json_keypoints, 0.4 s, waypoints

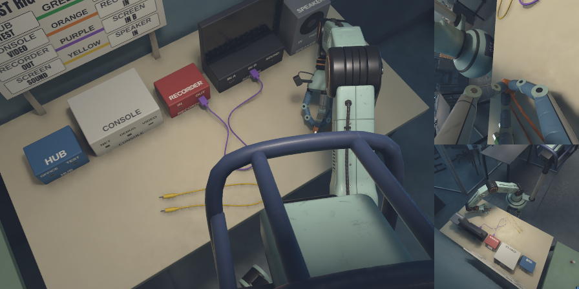R 268 -267 51, -51 60 -62, 40 -47 -79, 7, tips 0 -9 145, 12 5 145, -11 5 145. Base. Camera 11 304 1113, 34 -26 -90, -65 -76 -2
{"arm": {"points": [329.8, -339.2, 124.9, 262.9, -260.9, 61.8, 273.6, -273.6, 40.5], "thumb": [0.0, -9.4, 144.7], "index": [11.6, 5.3, 145.5], "middle": [-11.4, 4.6, 145.2]}, "base": [0.0, 0.0, 0.000]}

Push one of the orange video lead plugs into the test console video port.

{"arm": {"points": [323.8, -317.8, 165.8, 272.9, -246.0, 83.6, 281.5, -258.1, 70.2], "thumb": [0.0, -5.4, 142.3], "index": [-1.1, -0.3, 137.9], "middle": [1.4, -0.1, 138.5]}, "base": [0.1, 0.0, 0.000]}
